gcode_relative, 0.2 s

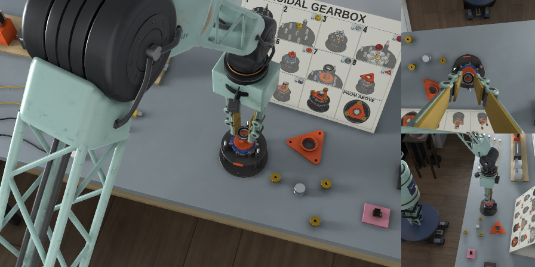R 794 -185 136, 0 0 -100, 22 97 0, 33. Camera 158 -328 1204, 48 19 -86, 29 -96 -6

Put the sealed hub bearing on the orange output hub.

G91 G1 X1.0 Y0.3 Z-6.2 A0.0 B0.0 C0.0 S22.0
